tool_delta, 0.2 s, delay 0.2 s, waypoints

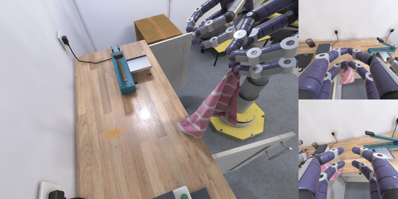R 155 301 508, -79 42 -44, -38 23 90, 29, tips 30 -28 235, 29 26 235, -29 26 235, -29 -26 234. L 198 243 297, -84 51 -17, -21 -1 98, 0, tips 29 7 235, 29 -11 235, -29 -12 235, -29 12 235. Camera 1469, -7 79 60, 100 8 0

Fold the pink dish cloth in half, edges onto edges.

R466537498504503552515t500494500i500508500m500509500r500492501 L548504496518484488500t500472484i500541476m500543475r500458476
